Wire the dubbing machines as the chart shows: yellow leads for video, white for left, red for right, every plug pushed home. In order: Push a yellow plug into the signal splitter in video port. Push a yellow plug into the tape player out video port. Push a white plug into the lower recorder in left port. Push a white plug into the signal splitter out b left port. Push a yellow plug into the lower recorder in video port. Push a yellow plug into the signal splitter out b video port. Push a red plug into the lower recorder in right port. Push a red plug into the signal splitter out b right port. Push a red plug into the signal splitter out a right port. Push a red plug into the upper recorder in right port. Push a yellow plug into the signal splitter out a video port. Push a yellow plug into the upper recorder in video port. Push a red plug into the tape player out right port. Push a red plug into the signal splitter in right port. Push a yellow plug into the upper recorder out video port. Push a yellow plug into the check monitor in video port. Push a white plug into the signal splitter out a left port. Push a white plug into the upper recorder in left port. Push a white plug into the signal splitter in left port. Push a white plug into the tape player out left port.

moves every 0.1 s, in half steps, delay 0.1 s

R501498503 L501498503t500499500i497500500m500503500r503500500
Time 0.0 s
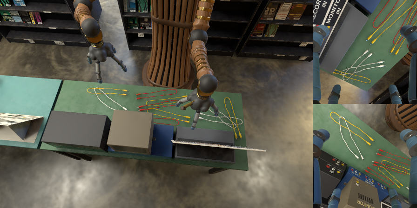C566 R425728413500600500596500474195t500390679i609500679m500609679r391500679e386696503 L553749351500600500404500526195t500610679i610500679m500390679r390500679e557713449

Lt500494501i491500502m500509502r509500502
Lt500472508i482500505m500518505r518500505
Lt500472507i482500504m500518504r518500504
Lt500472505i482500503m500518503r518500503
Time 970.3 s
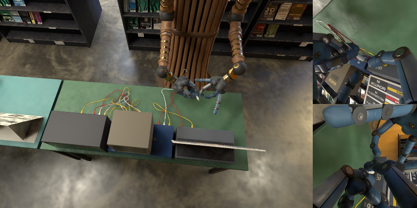C566 R563795397582539457479451415000t500516653i510500678m500476611r490500679e514738526 L574788391433566467568573508025t500522663i645500659m500478663r355500658e630737518

hold
hold
hold
L501498503
L500498504
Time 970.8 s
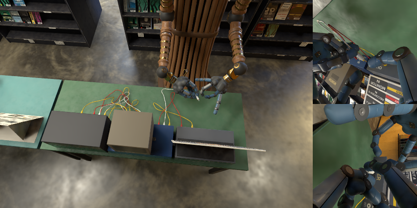C566 R563795397582539457479451415000t500517652i510500678m500476611r490500679e514738526 L574788391433566467568573507025t500522663i646500658m500478663r355500658e630737518

hold
hold
R500498500500504509500 L507496499504504497500
R501498498503508517500 L517492497508510497500
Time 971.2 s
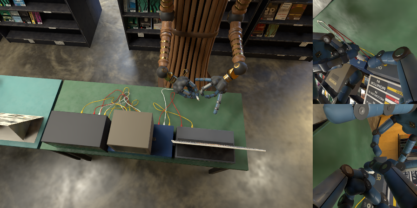C566 R563795397581540457479451415000t500517653i510500678m500475611r490500679e514738526 L574788391433567467568573508025t500522663i646500658m500478663r355500658e631737518

R498498495504512524500 L524490496511516496500
R496496491502514528500 L526492497512518495500
R494494486502514528500 L524492496514520494500
R494494481504514529500 L522492496515520492500
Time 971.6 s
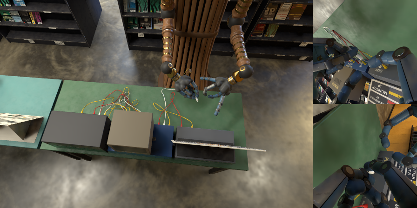C566 R562795395568555452481449416000t500516653i510500678m500476611r490500679e516737531 L579787390432571481571570505025t500522663i646500658m500478663r354500658e630739510

R491496478504514529500 L519494494515520492500
R491496473503514530500 L513498496514520494500
R490496470503514530500 L512496495514522494500
R488498470502514528500 L507496495515522492500
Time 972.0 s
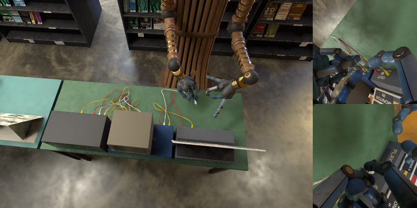C566 R559795388549569447485447417000t500517652i510500678m500476611r490500679e516737530 L583786390434575499575566502025t500522663i646500658m500478663r354500658e629740497

R487500467502514528500 L504500491513520491500
R486502462504514529500 L503502486513520493500
R480514454503514530500 L500504482514520494500
R476526445503514530500 L499504479514520494500
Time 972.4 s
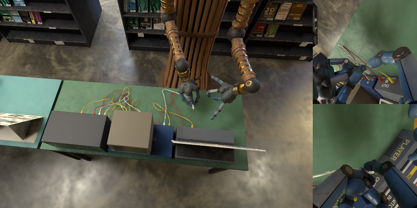C566 R556796380528578444487446417000t500517653i510500678m500476611r490500679e516738523 L585787388439577516578563496025t500522663i646500658m500478663r354500658e626740482

R473534437504514529500 L498506477513520491500
R472536435502514528500 L494506477513518493500
R479530445502510523500 L488502479509516496500e500484437
R487520455502508519500 L490502484506512496500e518486451
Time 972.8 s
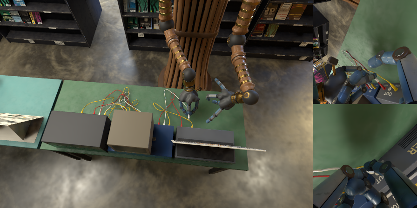C566 R549804365504583444491445417000t500516653i510500678m500476611r490500679e512740505 L584788383445577533579560491025t500522663i646500658m500478663r354500658e623737466

R492514462502506514500 L501504489505508494500e525488459
R494510463500504509500 L502504492506508496500
R496508464 L498502490505508498500e512488463
R497504479
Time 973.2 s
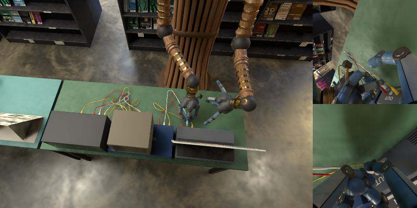C566 R547808356494583445493444417000t500516653i510500678m500476611r490500679e509739492 L584789380450577541580558488025t500522663i646500658m500478663r354500658e627734457

hold
hold
hold
hold
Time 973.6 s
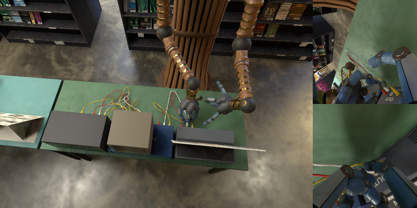C566 R547808354494583445493445417000t500517652i510500678m500476611r490500679e509739488 L583789380451577542581558488025t500522663i646500658m500478663r354500658e628733455

hold
R498500499
hold
hold
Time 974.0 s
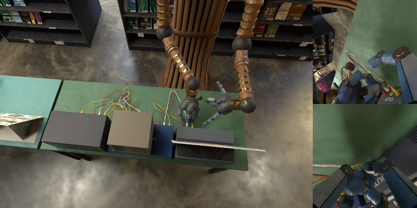C566 R547808354495583445493445417000t500517653i510500678m500475611r490500679e509739488 L583790379451577542581558488025t500522663i646500658m500478663r354500658e628733455

hold
R497496501
R496496498
R497496496
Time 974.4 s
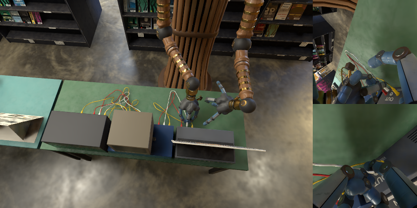C566 R547808354495583445493445417000t500516653i510500678m500476611r490500679e509739488 L583790380451577542581558488025t500522663i646500658m500478663r354500658e628733455

R497498496
R498498495
R498498495
R498498495
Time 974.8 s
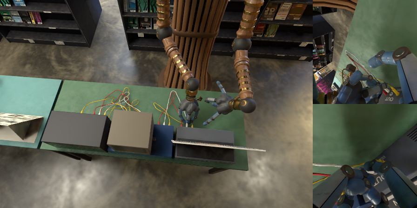C566 R546808352495583445493445417000t500517652i510500678m500476611r490500679e508739487 L583790379451577542581558488025t500522663i646500658m500478663r354500658e628733455

R499500497
hold
R500500500
hold
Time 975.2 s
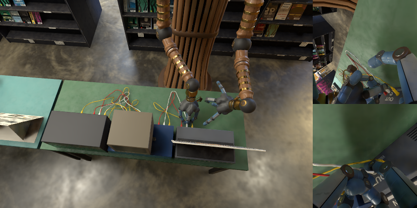C566 R546808352495583445493445417000t500517653i510499678m500476611r490500679e508739486 L583790379451577542581558488025t500522663i646500658m500478663r354500658e628733455

hold
R498498499
R498498495
R497496492
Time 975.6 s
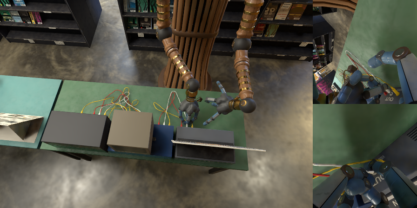C566 R547808351495583445493445417000t500516653i510499678m500476611r490499679e508738485 L583790380451577542581558488025t500522663i646500658m500478663r354500658e628733455

R496496491
R496496489
R496496489
R496494489
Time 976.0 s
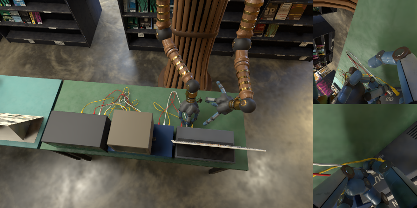C566 R546808350495583445493445417000t500516653i510497678m500476611r490497679e508738484 L583790380451577542581558488025t500522663i646500658m500478663r354500658e628733455

R497494487
R496494485
R495496484
R495496484
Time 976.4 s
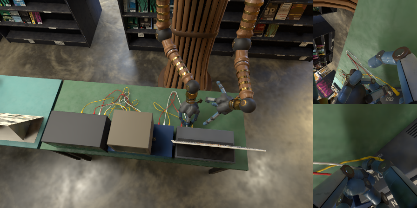C566 R546808348495584445493445417000t500517652i510494678m500476611r490494679e508738482 L584789380451577542581558488025t500522663i646500658m500478663r354500658e628733454

R496494482t500502499i493510496r508509495
Rt500502500i489512493r510512493
R495494488i484511490r513512492
Rt500502500i484511490r516511490
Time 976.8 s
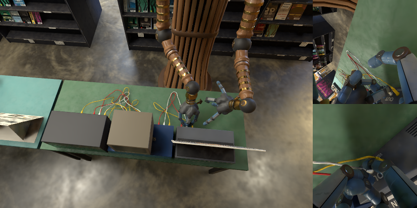C566 R546808347495584446493446416000t500516654i510496678m500476611r489496678e507737480 L584790380451577542581558488025t500522663i646500658m500478663r354500658e628733454

R495492488t500503498i485511490r515511490
Rt500504495
hold
hold
R496492494
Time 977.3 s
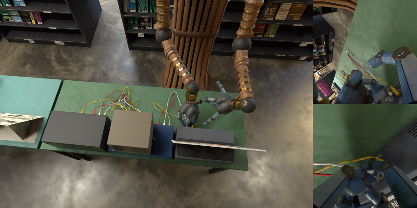C566 R546808348495584446493446416000t500516654i510497677m500476611r490497677e507737481 L584790380451577542581558488025t500522663i646500658m500478663r354500658e628733454

R499494502
R501496507
R501498512
R500498513
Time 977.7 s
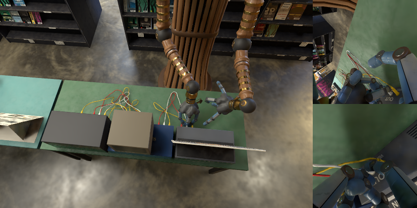C566 R546809349495584445493445417000t500517653i510502677m500476611r490502678e508738482 L583790379451577542581558488025t500522663i646500658m500478663r354500658e628733454

R501498512500500500500
R500496509
hold
hold
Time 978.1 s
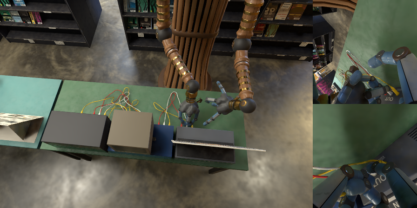C566 R546809350495584445493445417000t500517653i511507677m500476611r490507677e508738484 L583790379451577542581558488025t500522663i646500658m500478663r354500658e628734455

Rt500502500i507500501r493500501
Rt500502499
Rt500503496i507500501r493500501
Rt500504494i507498500r493498500
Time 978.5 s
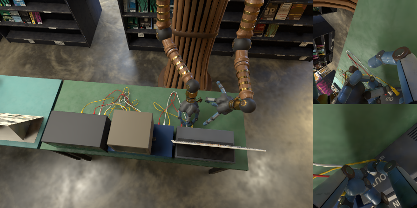C566 R546809351495584445493445417000t500516655i516507678m500476611r485507678e508738484 L583790380451577542581558488025t500522663i646500658m500478663r354500658e628734455

Ri502496500r498496500
Ri500495501r500495501
Ri498495501r501496501
Rr501497501
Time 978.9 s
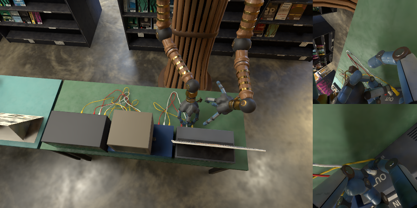C566 R546809351495584445493445417000t500517652i519504678m500476611r482503678e508738484 L583790379451577542581558488025t500522663i646500658m500478663r354500658e628733455

Rt500502498r501498500
Rt500502499
hold
Rt500502499
R500496504t500502499r500499500
R499474520t500502500
R496450534t500502500
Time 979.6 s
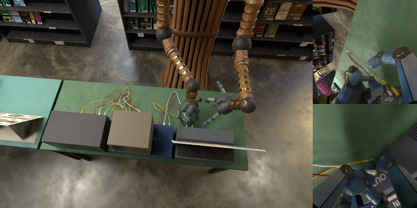C566 R547808351495584445493445417000t500517654i517502678m500475611r482501679e508738485 L583790379451577542581558488025t500522663i646500658m500478663r354500658e628733455

R487434547
R479426556t500504495
R471426562
R469430563t500504494
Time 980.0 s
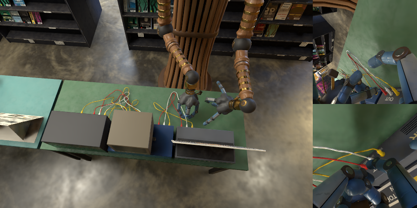C566 R544795360495583445493445417000t500515656i517501678m500476611r482500679e510740497 L584790380451577542580558488025t500522663i646500658m500478663r354500658e628733455

R463432564
R461432565
R462434568e524492564
R460438567
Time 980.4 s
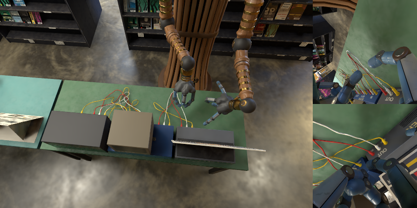C566 R537780374496583445493445417000t500517652i517501678m500476611r482500679e514740513 L583790380451577542580558488025t500522663i646500658m500478663r354500658e628733454

R459438569t500502499
R458438571
R453440571t500502499e504488554
R450444569t500502499e493490550
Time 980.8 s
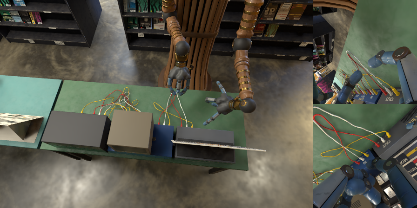C566 R528766389495583445493445417000t500517653i517501678m500476611r482500679e519737528 L583790380451577542580558488025t500522663i646500658m500478663r354500658e628733454

R452450565t500502500
R456456561t500502500
R464466549t500502498
R473476536t500504495e491492522
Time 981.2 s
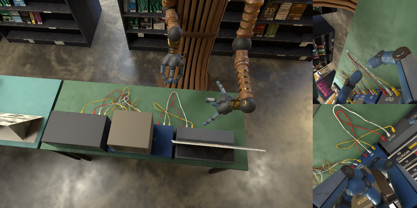C566 R518755403495583445493445417000t500515656i517501678m500476611r482500679e519734539 L583790380451577542580558488025t500522663i646500658m500478663r354500658e628733454

R486486520t500504494
R494496508t500504495
hold
hold
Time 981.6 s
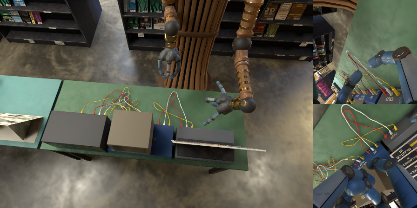C566 R514751408495583445493445417000t500517652i517501678m500476611r482500679e518733543 L583790380451577542581558488025t500522663i646500658m500478663r354500658e628733454

Rt500498509i502499492m500511511r499500492 L504492506492498498500t500503500m500497500
Rt500477529i510499468m500539521r490500468 L507484513482496496500t500509500m500491500
Rt500483524i516500459m500556520r484500459 L511478519479494494500t500512503m500486504
Rt500487513m500545513 L516476521476494495500t500514510m500483512
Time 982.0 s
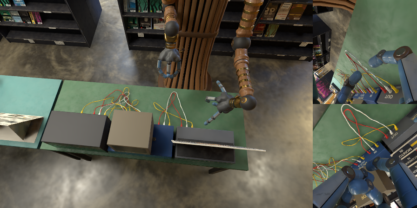C566 R514752408495584445493445417000t500511666i517500666m500489621r483500666e518733543 L584788380452580536582556485032t500526663i646500658m500475662r354500658e628735459

R499498502t500500501m500522506 L520474523474494494500t500517515m500482515
Ri506500497m500506500r494500497 L521472524474494494500t500518512m500482511
Ri503500496m500504499r497500496 L525472526474494494500t500517506m500483505
L527470527474494494500t500517501m500483501
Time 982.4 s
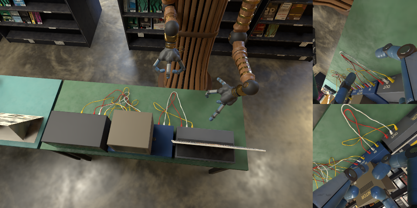C566 R514751408495584445493445417012t500500679i532500635m500531633r467500636e518733543 L589783384455588517585548479075t500547677i646500658m500452677r354500658e626738475

L529466532474494494500t500517500m500482500
L533462537474494494500t500517500m500482500
L539460542474494494500t500518500m500482500
L544460542474492494500t500518500m500482500
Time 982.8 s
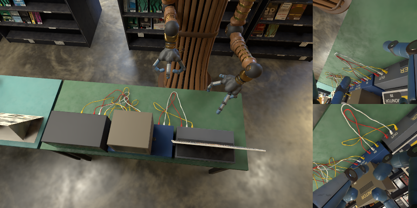C566 R514751408495584445493445417015t500500679i534500632m500534632r466500632e518733543 L596775390459591496589539475119t500570679i646500658m500431679r354500658e624740493

L545460545476494495500t500518500m500482500
L547458544478494496500t500516500m500482500
L544460542480494495500t500516500m500482500
L538466539482496496500t500518500m500482500e503486571
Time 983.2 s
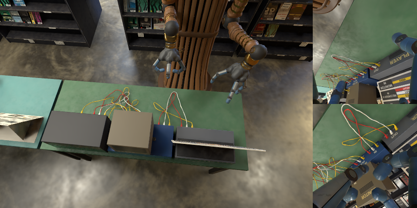C566 R514751408495584445493445417015t500500679i534500632m500534632r466500632e518733543 L606766399464590476591530473165t500593679i646500658m500408679r354500658e621738513

L531472531484498496500t500511500
L523478525488498496500t500506500e511488546
L515488514
hold
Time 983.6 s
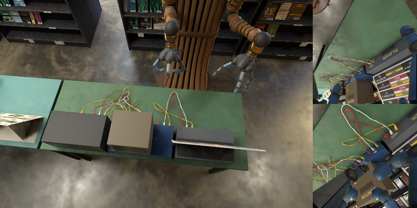C566 R514751408495583445493445417015t500500679i534500632m500534632r466500632e518733542 L613759405467588465593523472195t500610679i646500658m500390679r354500658e622735526

Lt500499500
hold
hold
hold
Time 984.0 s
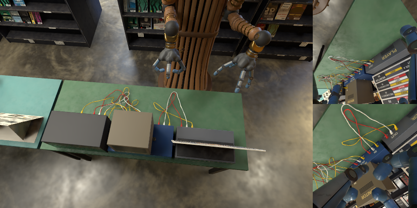C566 R514751408495584445493445417015t500500679i534500632m500534632r466500632e518733542 L614759406468588465593523472195t500610679i646500658m500390679r354500658e622735527

hold
R500498504
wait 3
Rt500494503i502500505m500501505r499500505
Rt500468510i512500525m500512525r488500525
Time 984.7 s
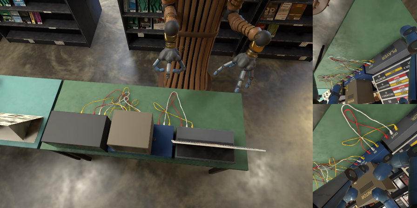C566 R514751408495584445493445417015t500500679i534500632m500534632r466500632e518733543 L614759406467588465593523472195t500609679i646500658m500390679r354500658e622735526

Rt500429511i540500544m500540544r460500544
Rt500416501i559500539m500559539r441500539
Rt500426490i556500520m500556520r444500520
hold
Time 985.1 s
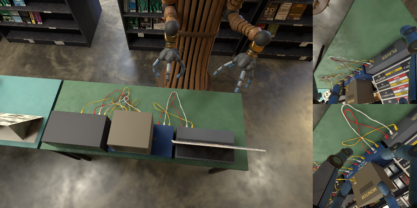C566 R514751408495584445493445417120t500432691i571500676m500571676r429500676e518733543 L614759406467588465593523472195t500609679i646500658m500390679r354500658e622735526

Rt500482493i518500498m500518498r482500498
hold
Rm500505499
hold
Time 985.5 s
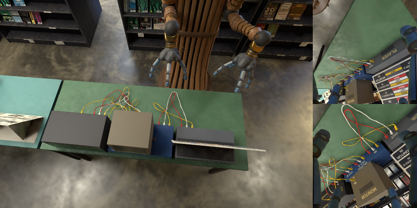C566 R514751408495584445493445417195t500391679i607500679m500608679r392500679e518733543 L614759406467588465593523472195t500609679i646500658m500390679r354500658e622735526

Rr499500500
hold
hold
hold
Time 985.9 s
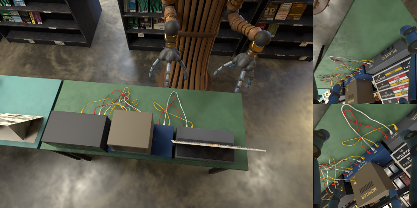C566 R514751408495584445493445417195t500390679i609500679m500610679r390500679e518733543 L614759406467588465593523472195t500609679i646500658m500390679r354500658e622735526

hold
hold
hold
hold
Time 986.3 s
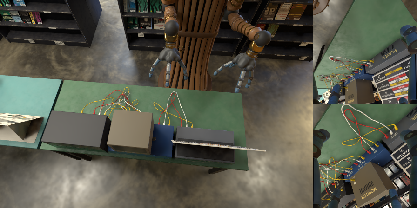C566 R514751408495584445493445417195t500390679i609500679m500610679r390500679e518733543 L614759406467588465593523472195t500609679i646500658m500390679r354500658e622735526

hold
hold
hold
hold
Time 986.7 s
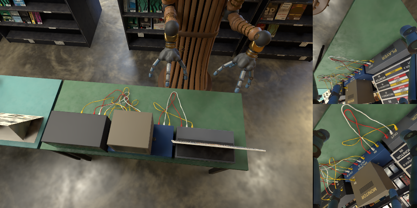C566 R514751408495584445493445417195t500390679i609500679m500610679r390500679e518733543 L614759406467588465593523472195t500609679i646500658m500390679r354500658e622735526

done
